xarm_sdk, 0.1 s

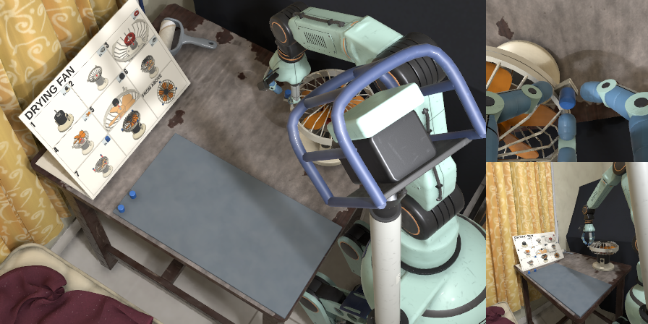R 388 -70 185, 0 0 -100, 83 -55 0, 31, tips 0 -24 146, 20 12 147, -20 12 146. Base. Camera -200 739 1664, 32 -35 -88, -76 -65 -2
arm.set_servo_cartesian([387.7, -69.9, 185.4, -179.9, 0.0, 56.3])
arm.set_gripper_position(183)
arm.move_thumb(0.0, -24.0, 146.5)
arm.move_index(19.7, 11.5, 146.6)
arm.move_middle(-19.8, 11.6, 146.3)
base.move(0.0, 0.0, 0.0)

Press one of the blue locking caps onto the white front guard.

arm.set_servo_cartesian([388.1, -70.8, 186.4, -179.9, 0.0, 56.3])
arm.set_gripper_position(191)
arm.move_thumb(0.0, -24.0, 147.5)
arm.move_index(19.5, 11.5, 146.7)
arm.move_middle(-20.6, 12.1, 146.5)
base.move(-0.1, 0.0, 0.0)
